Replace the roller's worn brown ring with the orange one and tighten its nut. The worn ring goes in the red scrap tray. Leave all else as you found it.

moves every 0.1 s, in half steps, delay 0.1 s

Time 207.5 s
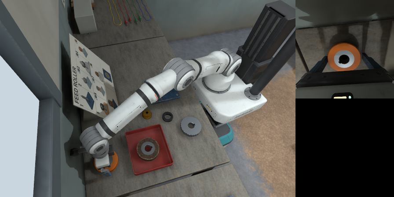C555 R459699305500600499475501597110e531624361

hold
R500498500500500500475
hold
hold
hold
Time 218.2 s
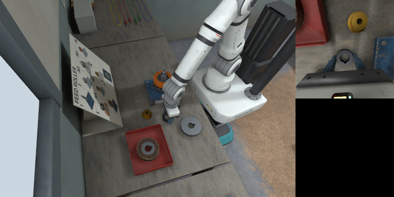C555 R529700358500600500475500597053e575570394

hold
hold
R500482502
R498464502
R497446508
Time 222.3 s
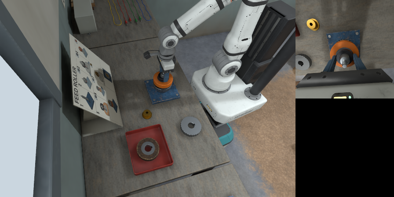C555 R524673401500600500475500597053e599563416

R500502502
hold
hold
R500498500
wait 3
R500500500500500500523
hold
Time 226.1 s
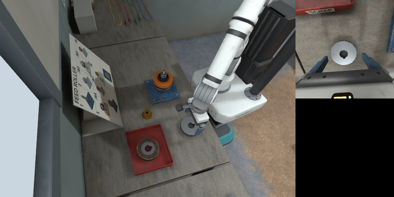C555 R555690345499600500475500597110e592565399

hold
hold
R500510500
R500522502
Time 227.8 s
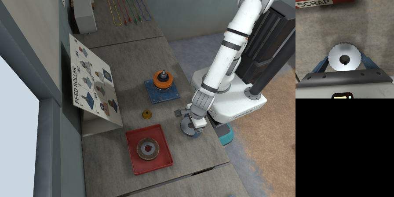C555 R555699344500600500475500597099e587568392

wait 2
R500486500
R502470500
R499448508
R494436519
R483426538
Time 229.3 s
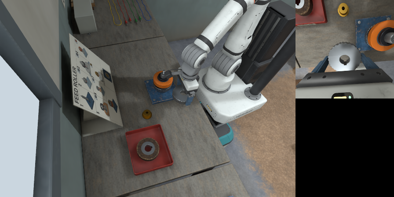C555 R543668372500600499475501597099e608563420

R454446581
R447456580
R441470577
R443486567
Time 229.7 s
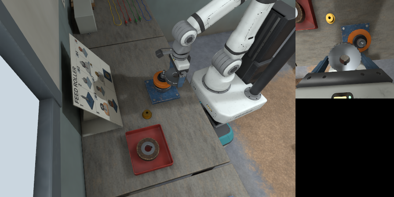C555 R534658389500600499475501597099e614563421

R450500552
R468516533
R483526517
R495526505
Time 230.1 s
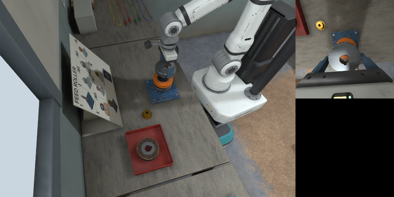C555 R524659401500600499475501597099e607563418

R498518500500498500500
R500506500
hold
R502492500
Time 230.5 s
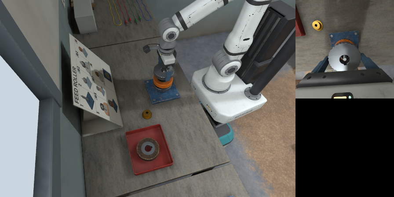C555 R523664401500600500474500597099e604563417

hold
hold
hold
R500494500
R500496500
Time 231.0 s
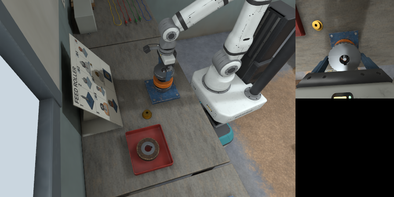C555 R523664401500600500474501597099e604563417

R500498500
R500502500
R500504500
R500504500
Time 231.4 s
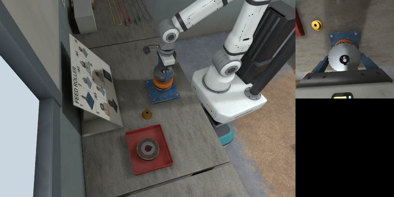C555 R523666401500600500474500597099e603563417

R500506500
R500508500500502502500
R498506500
R498504500
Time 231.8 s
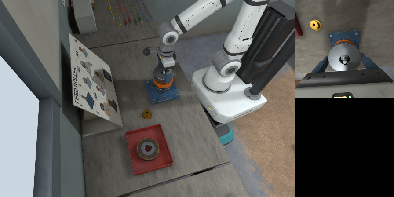C555 R524669401500600500475500597099e602563417

R498504500
R498502500
hold
hold
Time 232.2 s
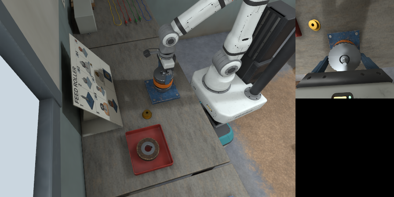C555 R524670401500600500475500597099e601563417

R500492500
hold
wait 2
R500500500500500500514
hold
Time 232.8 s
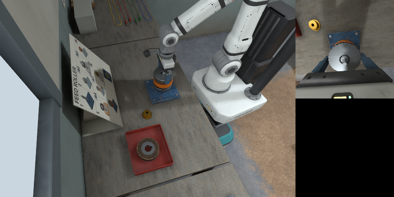C555 R524670401500600500475500597099e601563417

hold
hold
R502496500
R502484498
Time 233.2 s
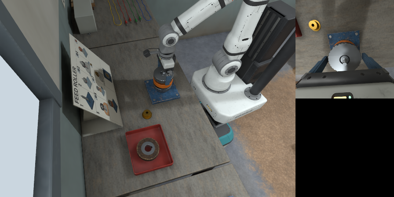C555 R523670401500600500475500597110e601563417

R500468498
R502450500
R498444500
R488454490
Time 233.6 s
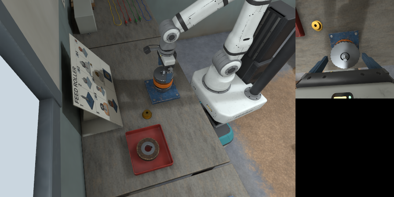C555 R524664401500600500475500597110e605563417

R474474475
R455496455
R446514439500500500460
R444528429500500500460
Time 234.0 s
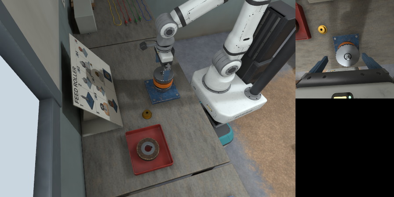C555 R518658396500600500475500597110e601563417

R449540423500500500460
R459556425498500500463
R471570427
R478580431
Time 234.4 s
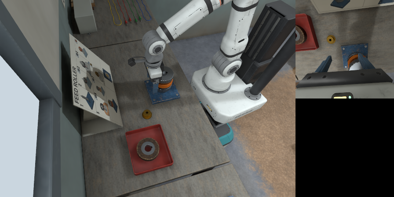C555 R508666380500600500475500597081e584565410

R484582434500500502500
R487576437
R490564445
R492548466
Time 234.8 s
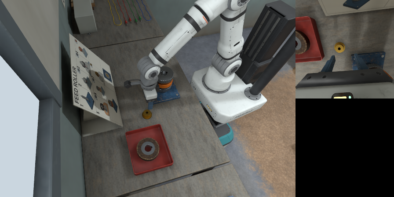C555 R504683366500600500475500597062e571570400

R497532485
R501516496
R500504500
hold
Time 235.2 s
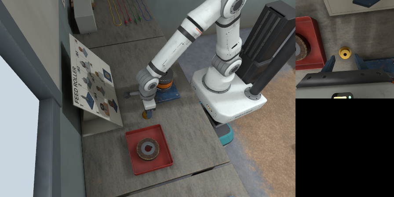C555 R503690361500600500475500597062e566573396

hold
R500510502
R500522502
R500530500
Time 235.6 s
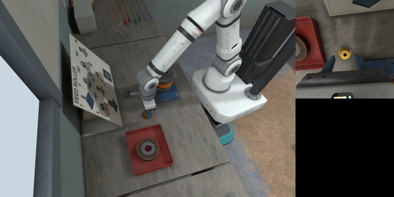C555 R503691362500600500475500597062e565573396

R500532498
R502528500
R500520502
R500510502
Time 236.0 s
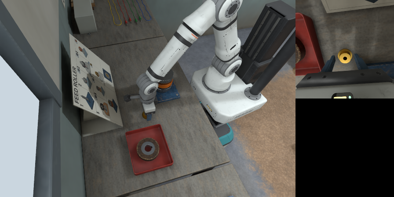C555 R503698362500600500475500597062e562575394

hold
hold
R500498500500500500466
hold
hold
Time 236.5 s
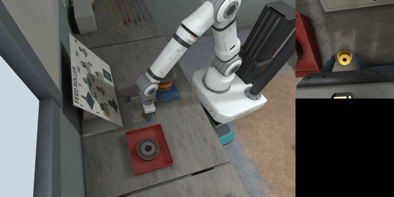C555 R503699362500600500475500597062e561576394

hold
hold
hold
hold
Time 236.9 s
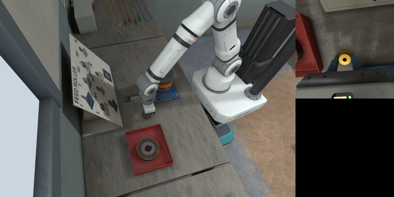C555 R503699362500600500475500597038e561576394

hold
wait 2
R500484500500494500500
R502464500500482500500
R507444507500450500500
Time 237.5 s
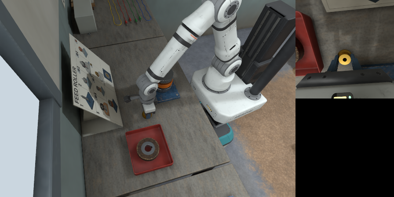C555 R502697362500600500472500596037e562575394

R511434516500416500500
R517430530500400500500
R524430537500396500500
R525430539500396500500
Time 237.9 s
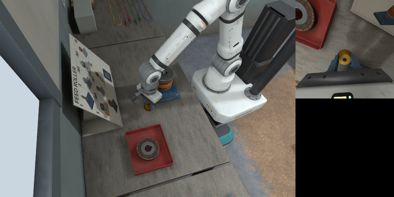C555 R505683366500600499422500563037e570570400

R521432539500396500500
R519432540502394498500
R521432542502394500500
R522436545500394500500
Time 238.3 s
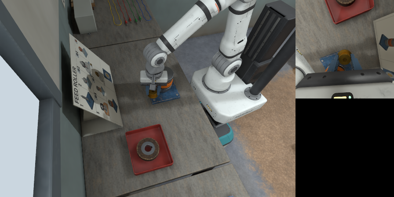C555 R510669375500600500400500490037e582566407

R525444551500396500500
R528454558500396500500
R533462565502394500500
R536470568502394500500
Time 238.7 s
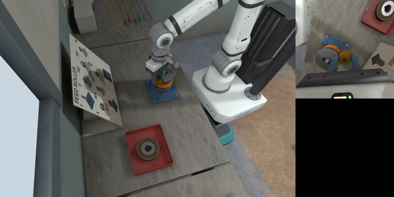C555 R515658386500600499435500424037e595563414

R535478565500400500500
R528492556500422498500
R521506542502446500500
R512518525502472500500
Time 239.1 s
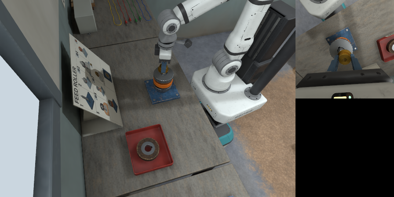C555 R522655399501600500494500400037e606563418

R504520511
R499514504
R500504500
hold
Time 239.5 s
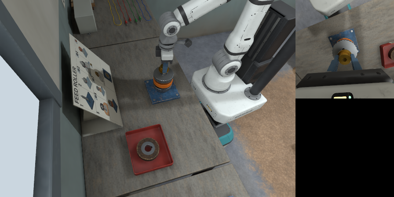C555 R523658401500600501502501400037e607563418

hold
hold
R500502500
R500504502
R500508500
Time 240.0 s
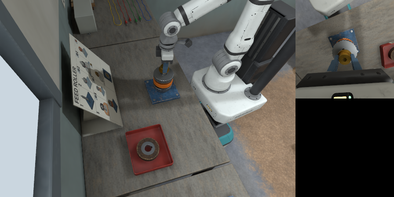C555 R523659401500600501502501400037e607563418

R500508500
R500510500
R500510500
R500510500
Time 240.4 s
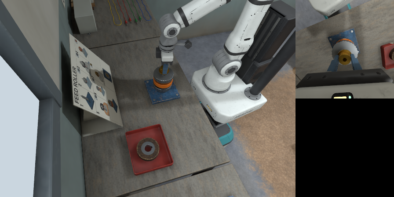C555 R523661401500600501502501400037e606563418

R500510498
R500508500
hold
hold
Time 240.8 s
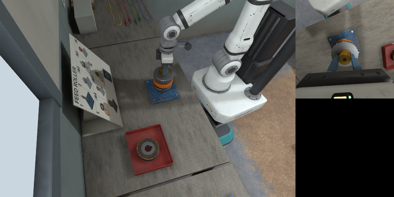C555 R523663401500600501502501400037e605563417

R498502500500526500500
R498502500500556500500
R498502500500584500500
R498502500500604500500
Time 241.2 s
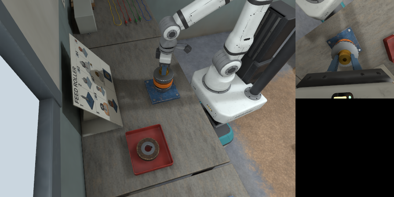C555 R523663401501600500475501403037e605563417

R498502500500614500500
R498502500500614500500
R498502502500614500500
R498502502500614500500
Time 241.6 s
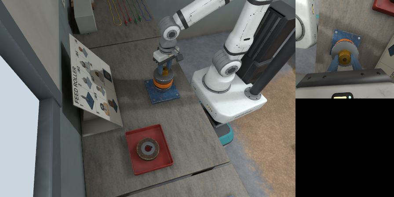C555 R523663401501600500413501451037e605563417

R498502502500616500500
R500502502500616500500
R500502502500614500500
R500502502500614500500
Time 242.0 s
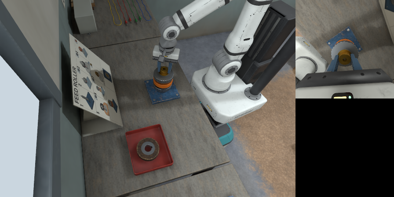C555 R523663401500600499405501532037e605563417

R500502500500616500500
R500502500500616500500
R500502500500614500500
R500502500500614500500
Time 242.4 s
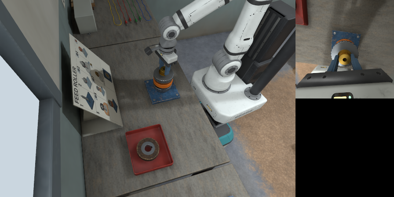C555 R523663401500600499461501592037e605563417

R500502500500614500500
R500502500500614500500
R500502500500614500500
R500502500500614500500
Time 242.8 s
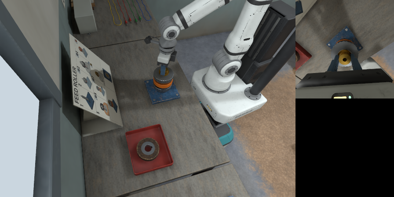C555 R523663401499600500542501591037e605563417

R500502498500614500500
R500502498500614500500
R498502500500614500500
R498502500500614500500
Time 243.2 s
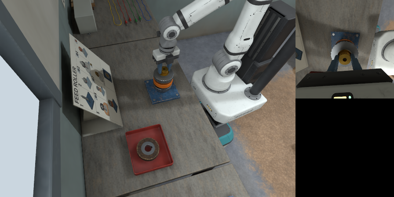C555 R523663401499600500595501530037e605563417

R498502500500614500500
R498502500500614500500
R498502498500614500500
R496502497500612500500
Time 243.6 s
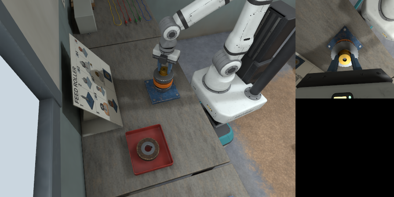C555 R523663401500600501586501449037e605563417

R496502497500596500500
R496502499500572500500
R496502499500540500500
hold
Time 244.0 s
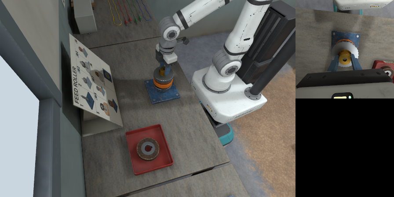C555 R523663401500600501540501408037e605563417

hold
hold
R498500500
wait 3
R500498500
hold
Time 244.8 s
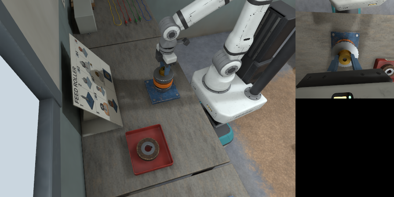C555 R523663401501600501538501407037e605563417

hold
hold
R498502500500474500514
R498504500500444500507
R498504500500416500500
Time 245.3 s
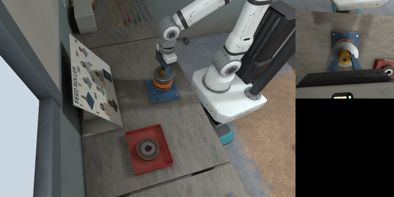C555 R523663401500600501544501410037e605563417

R500500500500396500500
R500498500500388500500
R500500500500386500500
R500502500500386500500
